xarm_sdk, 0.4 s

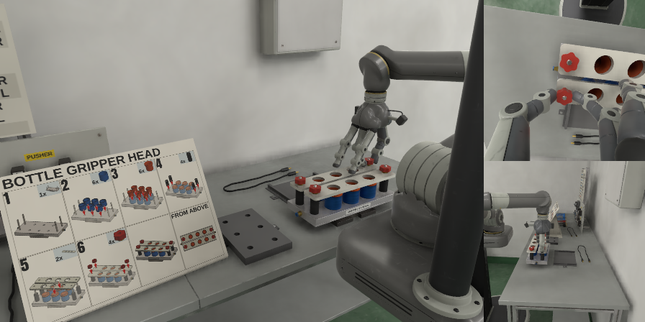R 403 -234 128, 0 0 -100, 0 100 0, 25, tips 0 -25 176, 30 105 172, 0 23 178, -30 105 171. Base. Camera -267 625 524, 80 -48 -36, -53 -85 -4
arm.set_servo_cartesian([403.1, -233.8, 128.3, 179.7, 0.1, 179.9])
arm.set_gripper_position(142)
arm.move_thumb(0.0, -25.3, 175.6)
arm.move_index(30.3, 105.0, 171.5)
arm.move_middle(0.0, 23.4, 177.6)
arm.move_ring(-30.3, 104.8, 171.2)
base.move(0.0, 0.0, 0.0)

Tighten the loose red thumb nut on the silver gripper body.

arm.set_servo_cartesian([402.3, -234.0, 128.6, 179.9, 0.0, 134.7])
arm.set_gripper_position(60)
arm.move_thumb(0.0, -14.2, 172.1)
arm.move_index(30.3, 97.3, 175.1)
arm.move_middle(0.0, 6.3, 171.6)
arm.move_ring(-30.3, 97.3, 175.7)
